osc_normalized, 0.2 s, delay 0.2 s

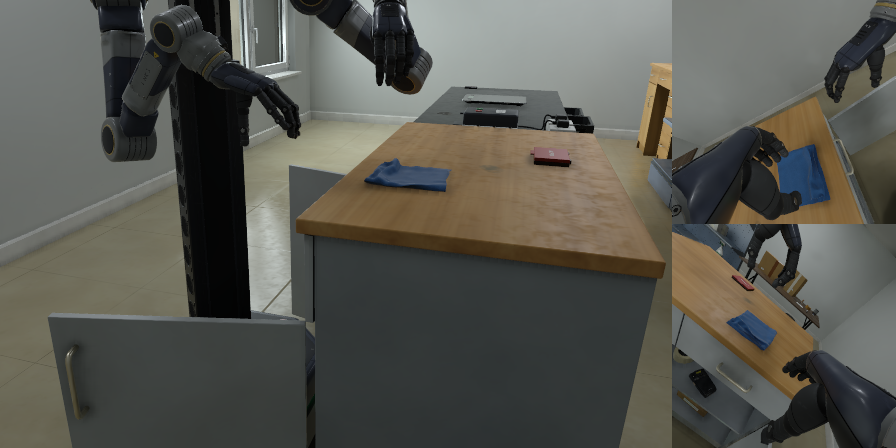R 402 -25 947, 13 16 -98, 63 75 21, 83, tips 15 0 126, 21 97 127, 4 98 126, -12 99 122, -27 98 106. L 391 219 1038, 0 0 -100, -89 45 0, 50, tips 15 -14 124, 21 -79 125, 4 -80 125, -12 -80 122, -27 -81 109. Camera 1360 -384 1151, -83 43 -35, 46 89 1

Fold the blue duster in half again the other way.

done
